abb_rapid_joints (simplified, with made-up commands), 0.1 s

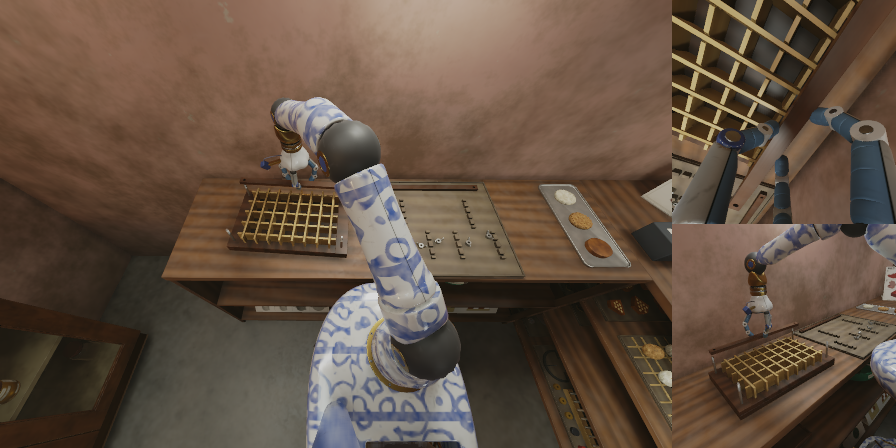R joints -29 47 -1 68 0 65 33, 567 279 124, 0 0 -100, 100 -7 0, 50, tips 0 -14 148, 38 18 145, -38 18 146. Torso joints 497. Base. Head 0 57. Camera 10 152 728, 54 0 -84, 0 -100 0
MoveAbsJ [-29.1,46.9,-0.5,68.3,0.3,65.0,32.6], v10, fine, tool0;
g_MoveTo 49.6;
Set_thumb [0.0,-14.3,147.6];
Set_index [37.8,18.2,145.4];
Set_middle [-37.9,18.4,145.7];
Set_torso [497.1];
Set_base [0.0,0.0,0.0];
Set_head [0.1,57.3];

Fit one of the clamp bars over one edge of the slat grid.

MoveAbsJ [-29.2,47.3,-0.4,67.6,0.4,64.8,32.7], v50, fine, tool0;
g_MoveTo 34.3;
Set_thumb [0.0,-1.0,141.3];
Set_index [37.5,8.8,144.1];
Set_middle [-37.0,8.6,144.4];
Set_head [0.2,57.2];
